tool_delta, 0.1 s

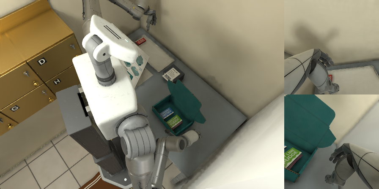R 257 1197 331, 12 99 7, 86 -14 49, 47, tips 13 19 134, 24 83 135, 6 83 135, -11 83 131. L 45 1080 1130, 1 97 -26, -44 -22 -87, 65, tips 12 -10 134, 25 -92 136, 7 -91 135, -11 -92 131. Base. Camera 2146, -2 89 46, 100 2 0

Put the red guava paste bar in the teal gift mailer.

R500500500500500500499t500499500i500500500r500500500 L482489508505502482499t500500500i500500500m500500500r500500500 B500500500
